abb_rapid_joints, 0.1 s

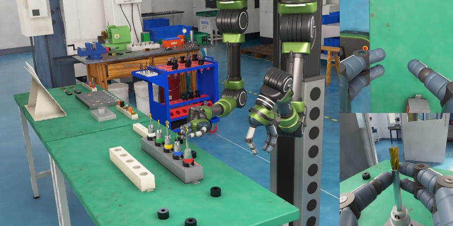R joints -27 -6 103 84 -48 9, 530 120 181, 82 57 0, 57 -82 0, 6, tips 0 -12 145, 12 11 147, -12 11 147. L joints 39 9 130 25 -105 155, 422 440 203, 0 0 -100, 100 0 0, 28, tips 0 23 146, 12 -22 147, -12 -22 147. Torso joints 666. Base. Camera 1300 1588 781, -41 -86 -29, -89 45 -6
T_ROB_R: MoveAbsJ [-26.8,-6.1,102.6,84.3,-48.2,8.7], vmax, fine, tool0;
T_ROB_R: g_MoveTo 5.7;
T_ROB_R: Set_thumb [0.0,-11.9,145.4];
T_ROB_R: Set_index [11.5,11.0,146.8];
T_ROB_R: Set_middle [-11.5,10.7,147.1];
T_ROB_L: MoveAbsJ [39.1,8.7,130.5,24.9,-104.5,154.7], vmax, fine, tool0;
T_ROB_L: g_MoveTo 28.0;
T_ROB_L: Set_thumb [0.0,23.2,145.8];
T_ROB_L: Set_index [11.5,-21.9,146.6];
T_ROB_L: Set_middle [-11.5,-22.0,146.6];
Set_torso [665.6];
Set_base [0.0,0.0,0.0];

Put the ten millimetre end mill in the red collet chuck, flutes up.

T_ROB_R: MoveAbsJ [-27.0,-6.2,101.5,85.3,-48.0,7.2], vmax, fine, tool0;
T_ROB_R: g_MoveTo 0.0;
T_ROB_R: Set_thumb [0.0,-5.1,142.9];
T_ROB_R: Set_index [11.5,6.0,145.0];
T_ROB_R: Set_middle [-11.5,5.1,144.9];
T_ROB_L: g_MoveTo 28.5;
T_ROB_L: Set_thumb [0.0,23.6,145.7];
T_ROB_L: Set_index [11.5,-22.3,146.6];
T_ROB_L: Set_middle [-11.5,-22.8,146.6];
